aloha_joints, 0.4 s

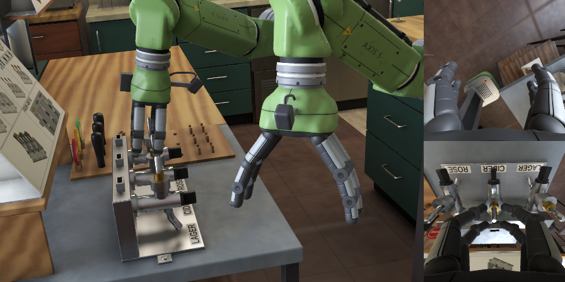R joints -27 32 13 69 127 131 67, 601 43 142, 20 0 -98, -1 100 0, 23, tips 18 -19 146, 18 19 146, -18 19 146, -18 -18 146. L joints 21 -25 65 85 107 154 -123, 422 360 168, 11 16 -98, 84 -54 0, 126, tips 18 74 147, 18 -74 147, -18 -74 147, -18 74 147. Torso joints 805. Base. Camera 607 924 501, -13 -92 -38, -98 17 -7
[0.369, -0.438, 1.129, 1.485, 1.874, 2.693, -2.147, 1.00, 0.018, 0.074, 0.147, 0.018, -0.074, 0.147, -0.018, -0.074, 0.147, -0.018, 0.074, 0.147, -0.472, 0.560, 0.229, 1.212, 2.213, 2.294, 1.167, 0.18, 0.018, -0.019, 0.146, 0.018, 0.019, 0.146, -0.018, 0.019, 0.146, -0.018, -0.018, 0.146, 0.805, 0.000, 0.000, 0.000]

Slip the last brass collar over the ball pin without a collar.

[0.369, -0.439, 1.129, 1.486, 1.874, 2.693, -2.147, 1.00, 0.018, 0.074, 0.147, 0.018, -0.074, 0.147, -0.018, -0.074, 0.147, -0.018, 0.074, 0.147, -0.471, 0.561, 0.278, 1.213, 2.150, 2.384, 1.100, 0.18, 0.018, -0.019, 0.146, 0.018, 0.019, 0.146, -0.018, 0.019, 0.146, -0.018, -0.020, 0.147, 0.805, 0.000, 0.000, 0.000]
